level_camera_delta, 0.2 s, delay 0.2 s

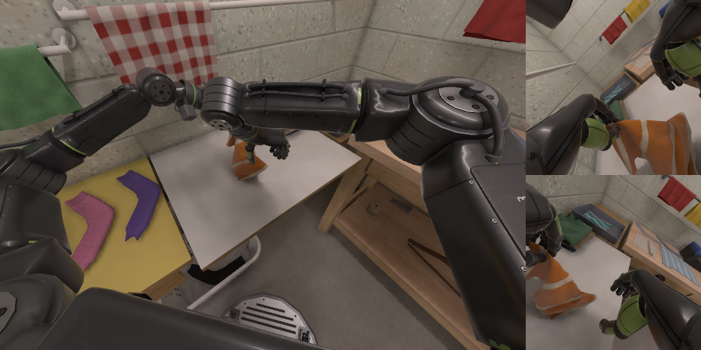R 2 328 368, -7 99 11, 82 -1 57, 55, tips 15 12 124, 21 82 125, 4 82 125, -13 82 122, -28 84 110. L -85 299 488, 28 92 27, -78 38 -50, 0, tips 17 -43 122, 22 -58 125, 5 -59 124, -13 -54 121, -28 -55 110. Base. Head 12 48. Camera 502, 0 74 67, 100 0 0

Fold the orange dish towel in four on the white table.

R526481487508488508504t500497500i500502500m500502500r500502500l500503500 L498470494513504509499t501485494i498512496m500505498r500500500l500499500 B500500500
